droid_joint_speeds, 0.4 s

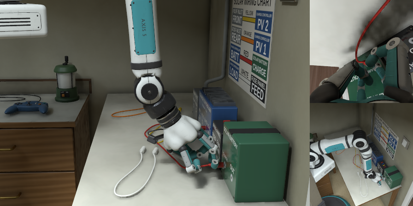R joints 46 67 108 -23 -30 3, 481 -359 43, 52 -24 -82, 74 -34 57, 38, tips 0 28 100, 26 -8 108, 15 21 147, -16 22 147, -25 -8 109. Torso joints 880. Base. Camera -28 -1052 456, 45 85 -28, 89 -46 0

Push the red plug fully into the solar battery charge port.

[0.00, 0.00, 0.00, 0.00, 0.00, 0.00, 0.78, 0.000, 0.000, 0.000, 0.000, 0.000, 0.000, -0.006, -0.009, 0.000, 0.008, -0.009, 0.000, 0.000, 0.000, 0.000, 0.000, 0.000, 0.000, 0.000]
